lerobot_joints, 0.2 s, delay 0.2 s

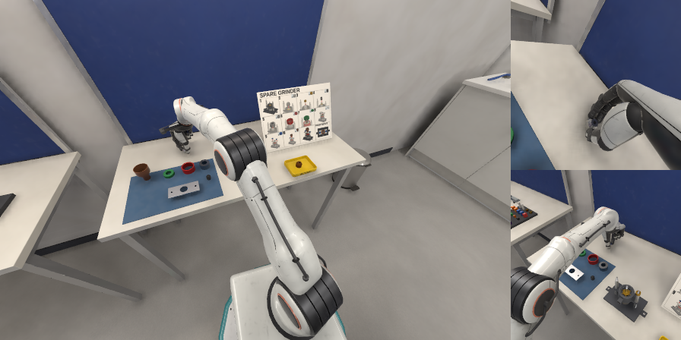R joints -20 44 59 -4 47 -26, 806 323 23, 0 0 -100, 87 50 0, 21, tips 21 43 177, 34 85 178, 9 85 178, -14 57 92, -30 55 83. Torso joints 364. Camera 21 137 592, 68 -17 -72, -25 -97 0
{"j1.pos": -20.4, "j2.pos": 43.9, "j3.pos": 59.4, "j4.pos": -3.7, "j5.pos": 46.9, "j6.pos": -26.5, "grip.pos": 16, "thumb_x.pos": 21.4, "thumb_y.pos": 42.6, "thumb_z.pos": 176.5, "index_x.pos": 33.7, "index_y.pos": 85.1, "index_z.pos": 178.2, "middle_x.pos": 8.9, "middle_y.pos": 85.2, "middle_z.pos": 177.7, "ring_x.pos": -14.0, "ring_y.pos": 57.2, "ring_z.pos": 92.0, "little_x.pos": -30.1, "little_y.pos": 55.5, "little_z.pos": 83.2, "t1.pos": 363.7}

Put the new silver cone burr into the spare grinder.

{"j1.pos": -20.4, "j2.pos": 43.9, "j3.pos": 58.8, "j4.pos": -3.9, "j5.pos": 47.5, "j6.pos": -26.6, "grip.pos": 4, "thumb_x.pos": 22.2, "thumb_y.pos": 57.3, "thumb_z.pos": 173.3, "index_x.pos": 32.7, "index_y.pos": 78.1, "index_z.pos": 176.2, "middle_x.pos": 8.9, "middle_y.pos": 80.7, "middle_z.pos": 175.4, "ring_x.pos": -13.9, "ring_y.pos": 57.1, "ring_z.pos": 86.2, "little_x.pos": -28.7, "little_y.pos": 56.5, "little_z.pos": 77.4, "t1.pos": 363.7}
